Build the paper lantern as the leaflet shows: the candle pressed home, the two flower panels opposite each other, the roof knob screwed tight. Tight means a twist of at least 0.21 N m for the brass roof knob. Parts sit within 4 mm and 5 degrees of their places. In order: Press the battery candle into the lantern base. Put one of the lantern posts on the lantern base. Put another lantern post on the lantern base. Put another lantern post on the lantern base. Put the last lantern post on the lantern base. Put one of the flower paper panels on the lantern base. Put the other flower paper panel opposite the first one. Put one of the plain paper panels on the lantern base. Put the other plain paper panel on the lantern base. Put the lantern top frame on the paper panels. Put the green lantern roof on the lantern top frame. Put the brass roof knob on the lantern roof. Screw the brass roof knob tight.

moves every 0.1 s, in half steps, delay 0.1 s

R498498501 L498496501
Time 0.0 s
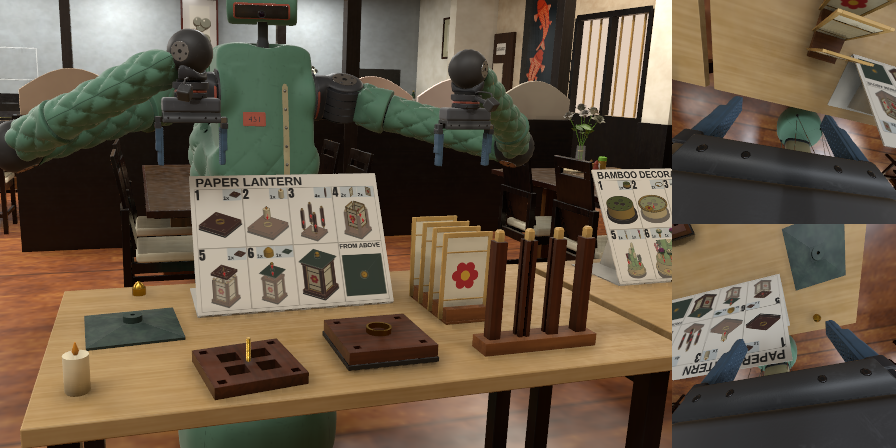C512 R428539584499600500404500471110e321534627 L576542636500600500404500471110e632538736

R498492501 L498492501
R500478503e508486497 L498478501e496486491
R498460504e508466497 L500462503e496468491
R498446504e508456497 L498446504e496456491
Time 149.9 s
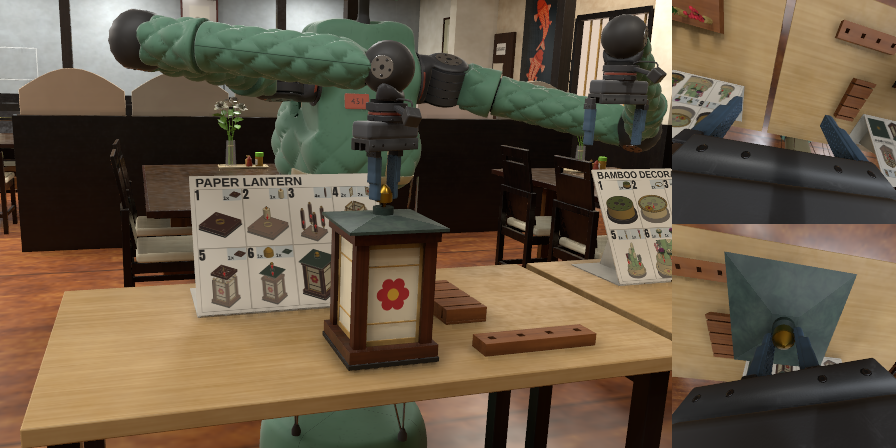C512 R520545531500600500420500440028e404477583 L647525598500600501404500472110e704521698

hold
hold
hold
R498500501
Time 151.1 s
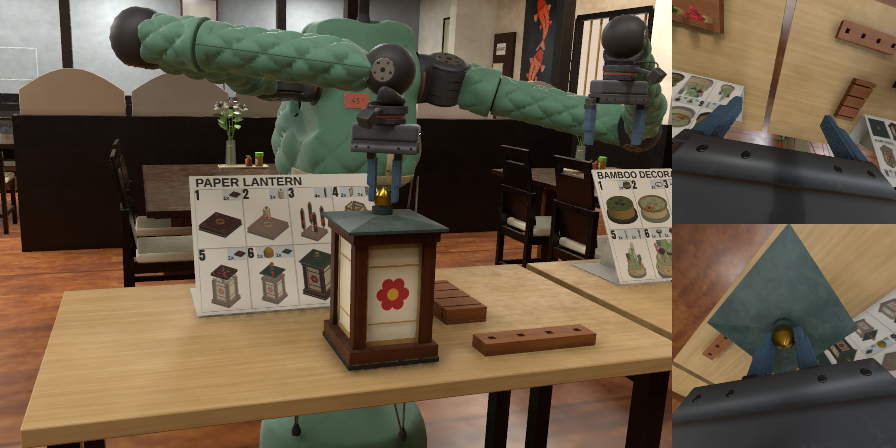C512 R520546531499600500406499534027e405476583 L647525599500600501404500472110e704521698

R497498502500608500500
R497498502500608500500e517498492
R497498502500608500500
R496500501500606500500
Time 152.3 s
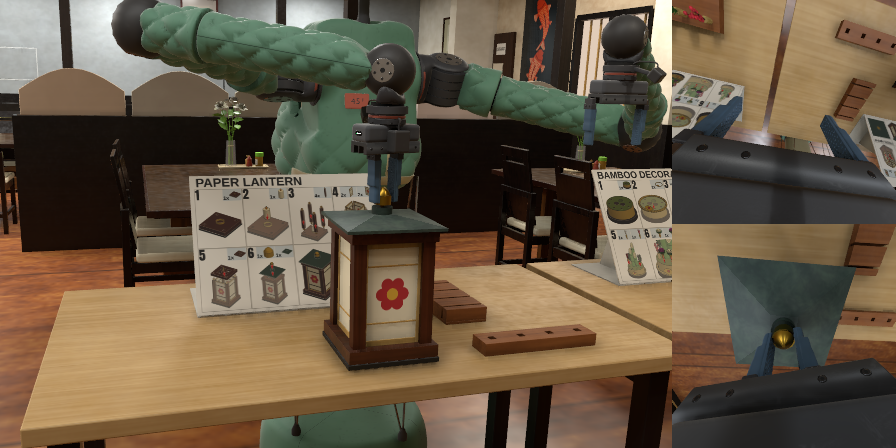C512 R520546530500600500590500543027e406471583 L647525598500600501404500472110e704521698

R497500502500604500500
R497500502500608500500e515496494
R497500502500608500500
R497500502500608500500e514494495
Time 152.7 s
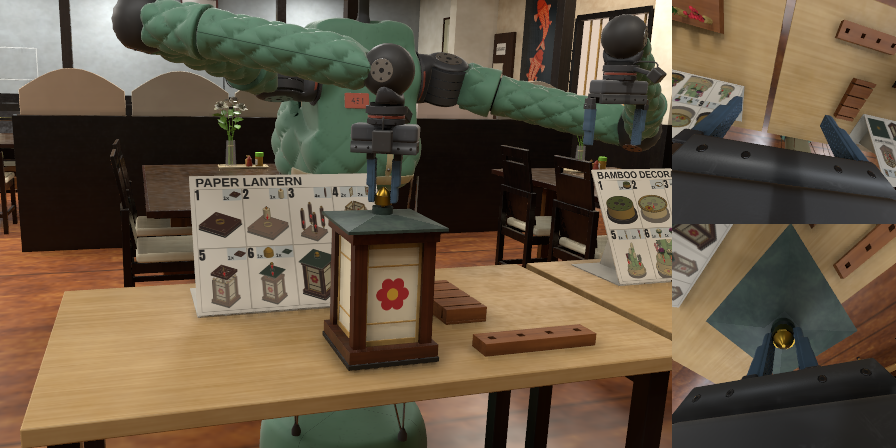C512 R520546530501600500595500468027e406469584 L646524598500600501404500472110e704521698

R495502504500608500500
R498502504500606500500e518492494
R497502502500606500500
R497502502500606500500
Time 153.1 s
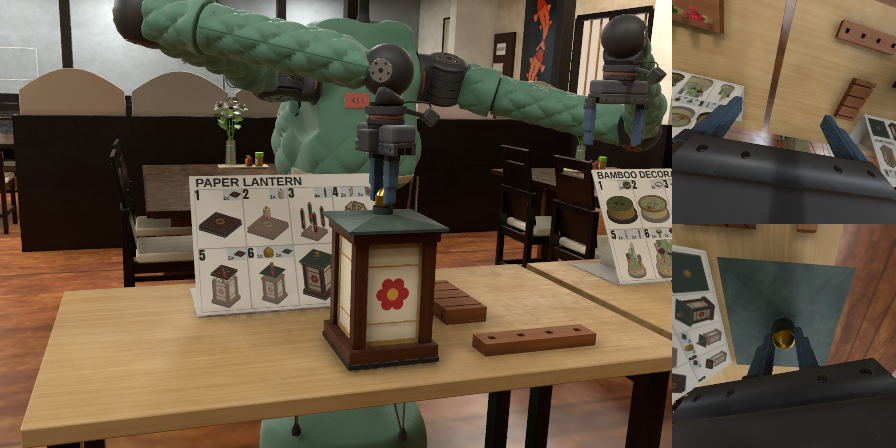C512 R520546530500600500544499410027e407466584 L646525599500600501404500472110e704521698

R498500501500598500500e515496494
R500500503502564499500
R498500504502524499500
hold
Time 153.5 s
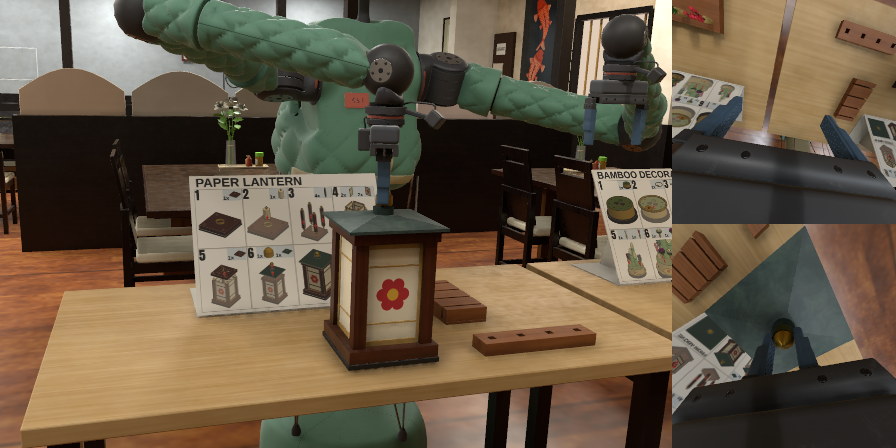C512 R520546530500600500488500401027e407464584 L647525598500600501404500472110e704521698

hold
R498500501500500500515
R498500501500500500512
hold
hold
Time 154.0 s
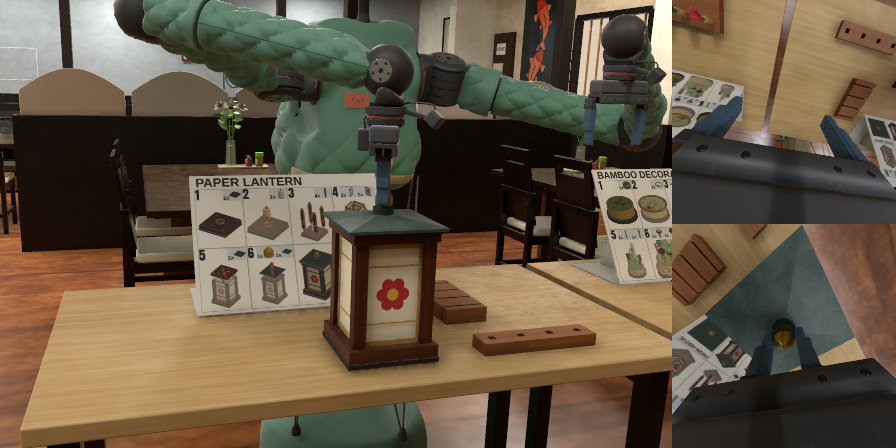C512 R520546530500600499487500401041e407464584 L647525599500600501404500472110e704521698

R498496504500490500500
R498496504500452500500
R497496502500412500500e511516492
R498496501500392500500
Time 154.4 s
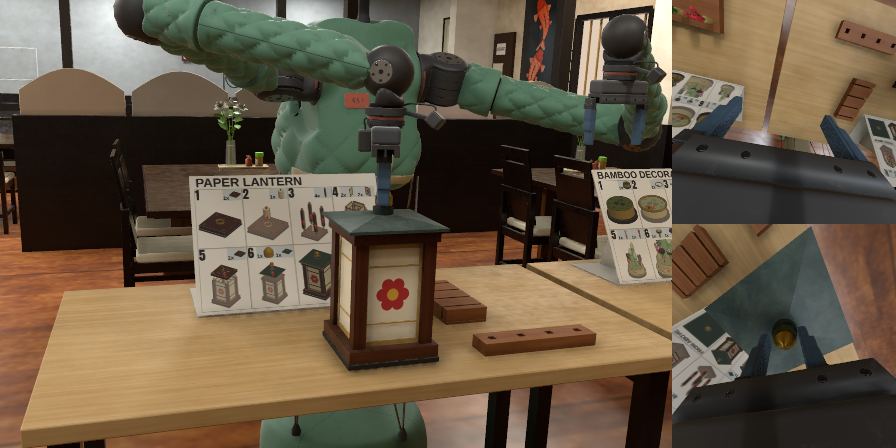C512 R520546531500600500502500400039e407464584 L647524599500600501404500472110e704521698

R498496501500388500500
R497498502500384500500e507522492
R496500501500386500500
R497498502500384500500e511516492
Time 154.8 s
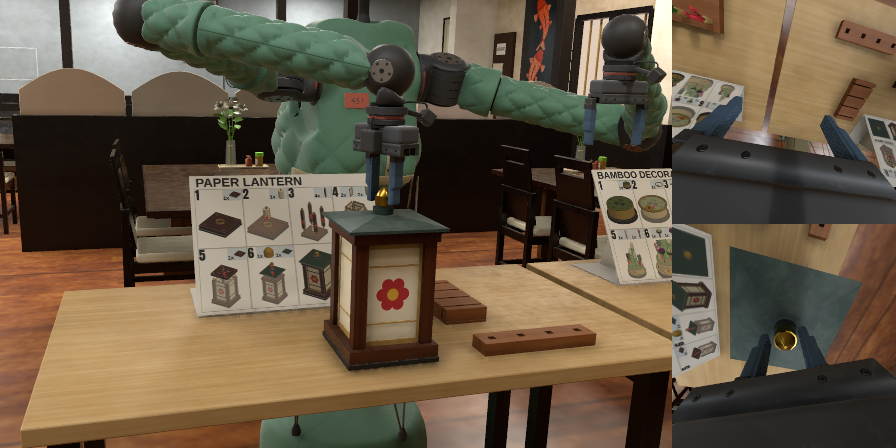C512 R520546530500600500573500432039e407467584 L647525598500600501404500472110e704521698

R497498502502386499500
R498498501500386497500
R498500501499386498500e511520492
R498496501499388498500
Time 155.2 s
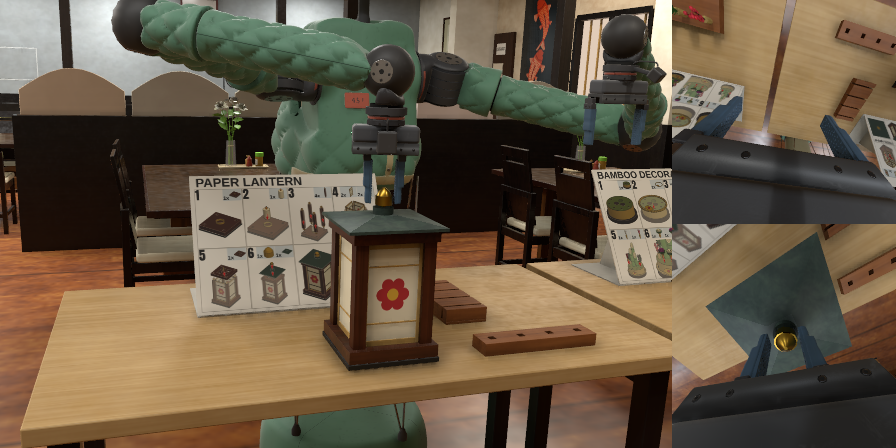C512 R520546531500600501600499510039e406470583 L647525599500600501404500472110e704521698

R497496502500386500500e514512492
R497498502500384500500
R498496501500386500500
R498498501500386500500e510516493
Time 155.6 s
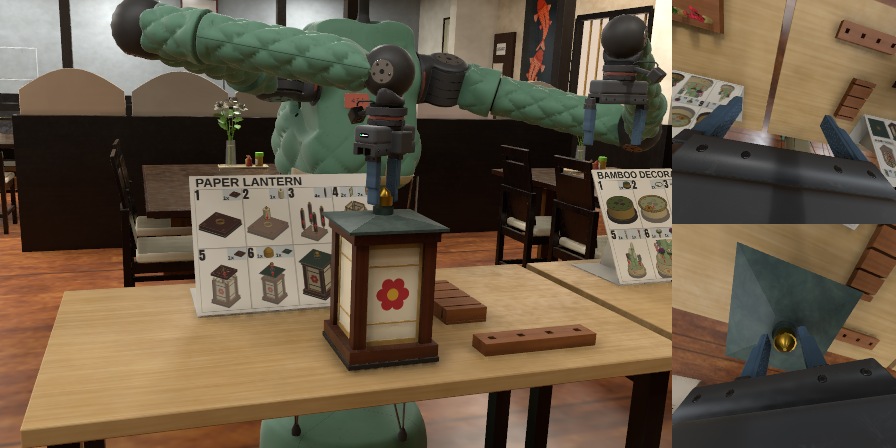C512 R520546531500600501560499580039e406472583 L646525599500600501404500472110e704521698

R498496501499386498500
R497496502499386498500e508514494
R497496502500388500500
R497496502500386500500e514512492
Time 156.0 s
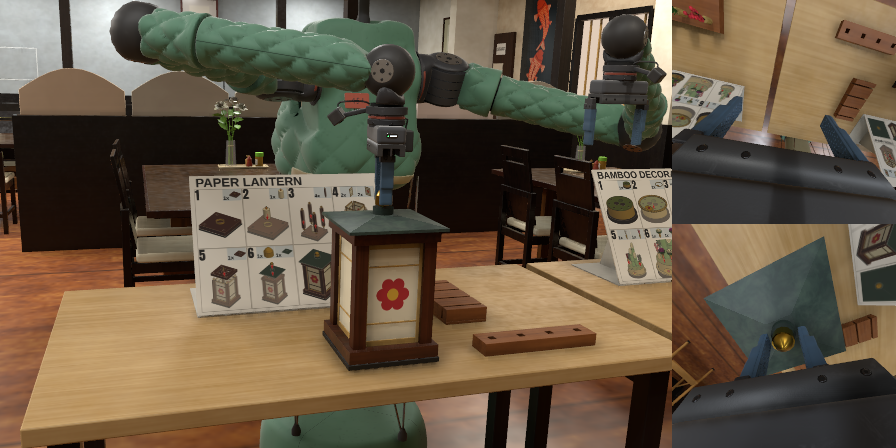C512 R520546531500600500481500598039e405474583 L647525598500600501404500472110e704521698

R498498501500384500500
R498498501500386500500
R498498501500386500500e514512492
R497498500502386499500
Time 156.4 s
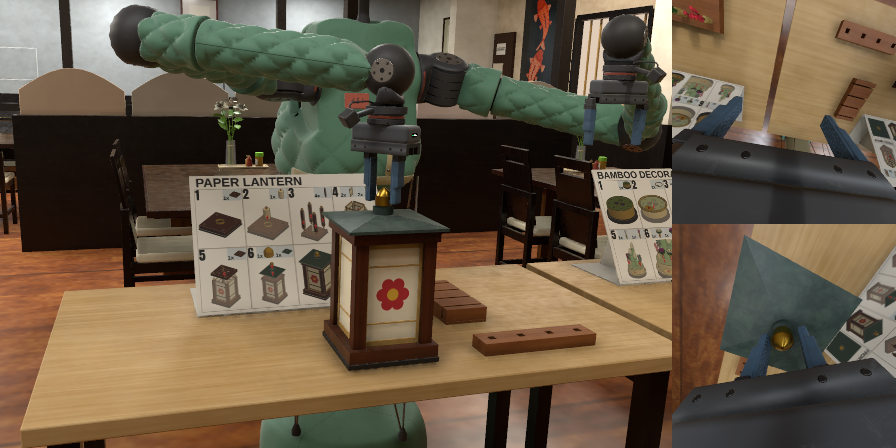C512 R520546531499600500415499552039e405476583 L647525599500600501404500472110e704521698

R497496500502388499500
R497498502500384500500e514512492
R498498504500386500500
R500498503500384500500
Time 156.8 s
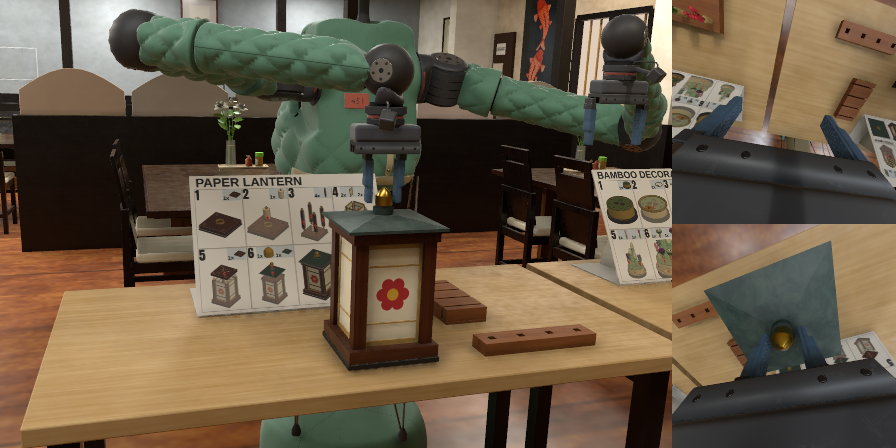C512 R520546530500600500404500472039e405477583 L646524598500600501404500472110e704521698

R498498501499394498500e514514492
R498496501499432498500
R497496502500474500500
hold
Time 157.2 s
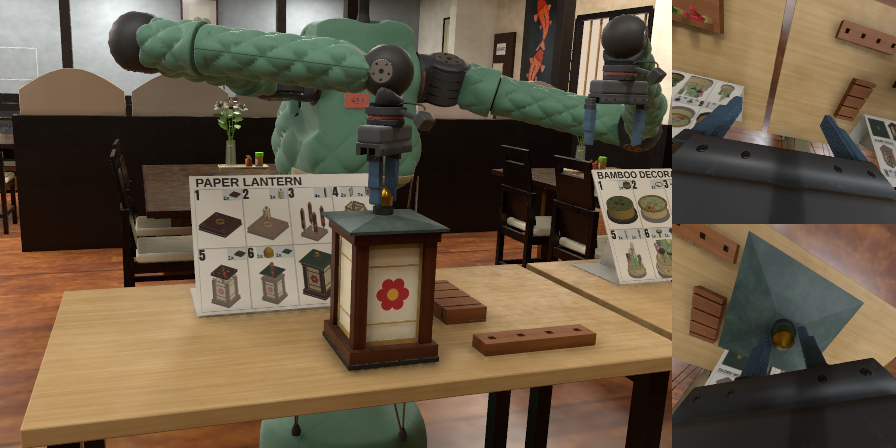C512 R520546530500600500445500416039e404478583 L647525598500600501404500472110e704521698

R498498501500500500461
hold
hold
hold
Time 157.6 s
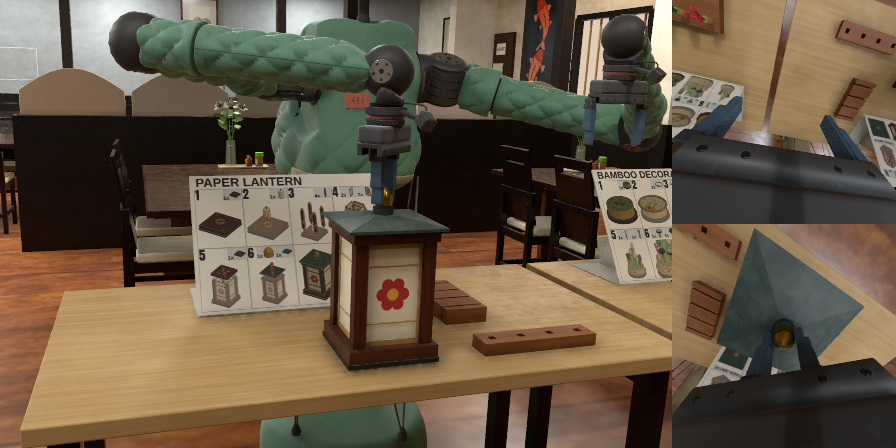C512 R520546530500600500447500415029e405478583 L647525599500600501404500472110e704521698

R497496502500508500500
R497496502500548500500
R497498502500590500500
R497498502500610500500e515494494
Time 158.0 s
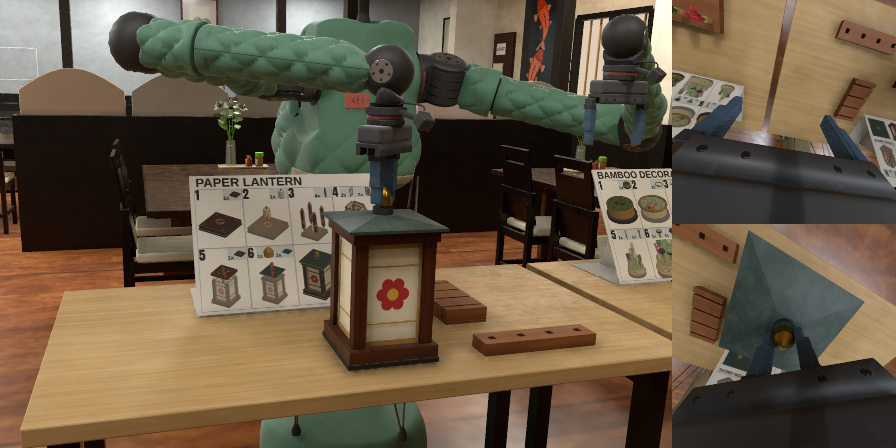C512 R520546531500600500436500423029e404479583 L647525598500600501404500472110e704521698

R497498502500612500500
R497498502500614500500
R497498502500614500500
R498498501501612502500e517498492
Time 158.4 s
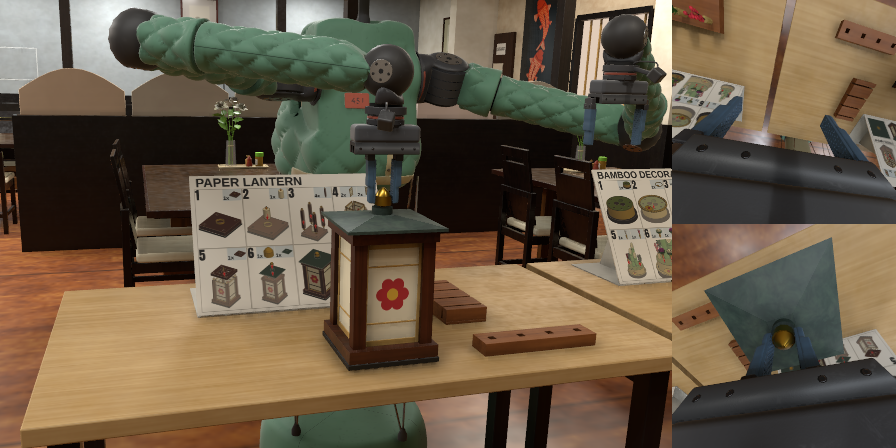C512 R520546531500600500400500495029e404477583 L647525599500600501404500472110e704521698

R498498501501616502500
R500498503501614502500e515494494
R497498502501612502500
R497500502501616502500
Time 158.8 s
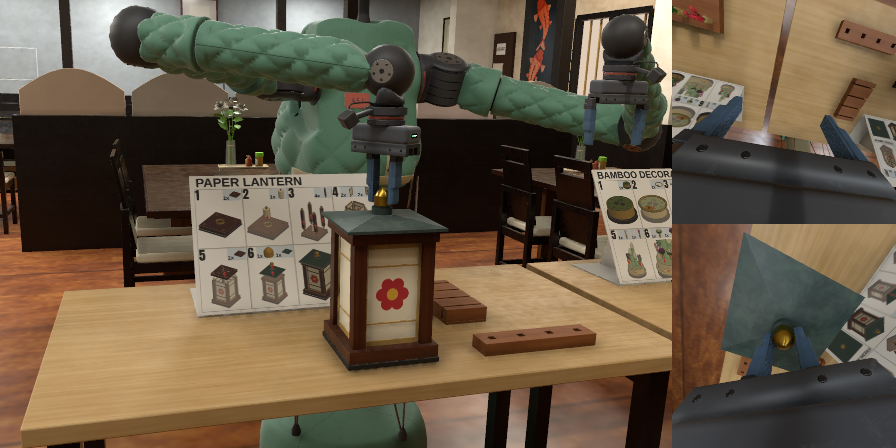C512 R520546531500600500428500570029e405475583 L647525599500600501404500472110e704521698

R495498504501614502500e515496494
R495498504501616502500
R496498501501616502500
R497498500501614502500e515496494
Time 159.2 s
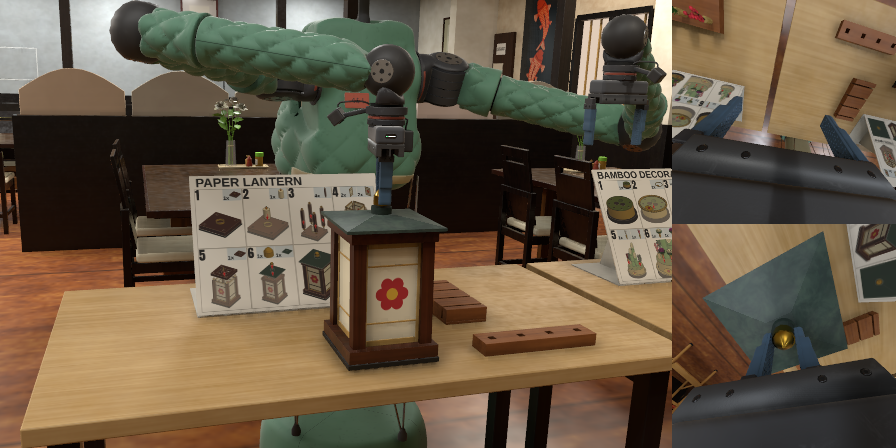C512 R520546531500600500505500600029e405473583 L647525599500600501404500472110e704521698

R497498500501614502500
R497498502500614500500e514494495
R497498502500612500500
R496498501500614500500e514496495
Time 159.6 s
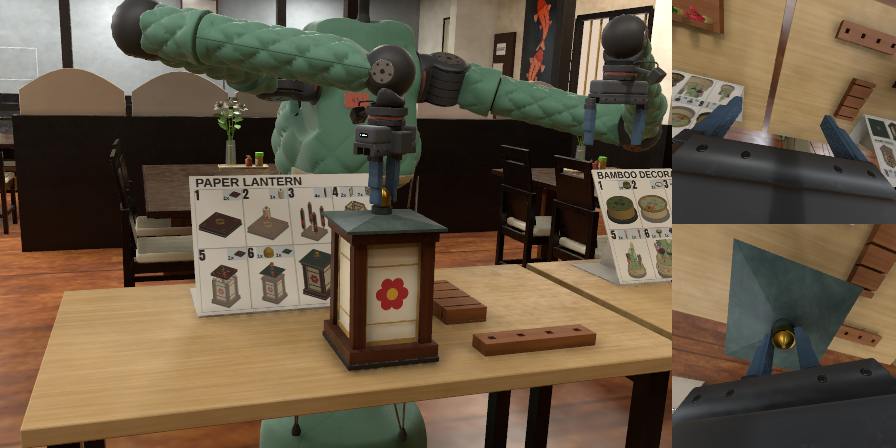C512 R520546530500600501578499563029e406471583 L647525598500600501404500472110e704521698

R497500500500616500500
R497500502500616500500e520492493
R497500502500614500500
R497500502500614500500
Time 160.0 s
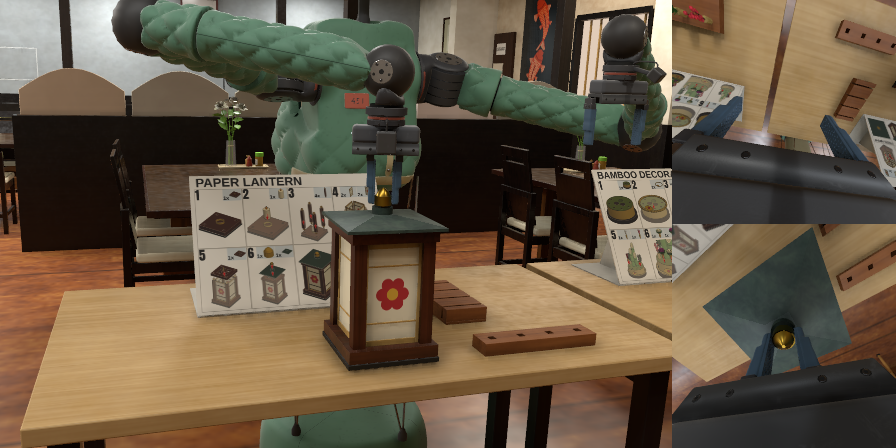C512 R520546530501600500599499485029e406469584 L647524599500600501404500472110e704521698

R498498501501614502500e515496494
R498500501501616502500
R497500502500614500500e518490494
R495498504500612500500
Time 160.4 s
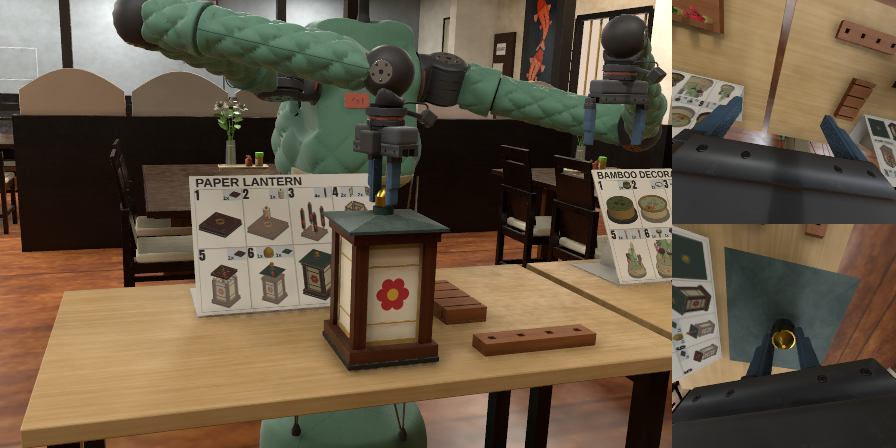C512 R520546530501600500554500416029e407467584 L647524598500600501404500472110e704521698

R497498502500608500500
R498498501500568500500
hold
R497498502500504500500
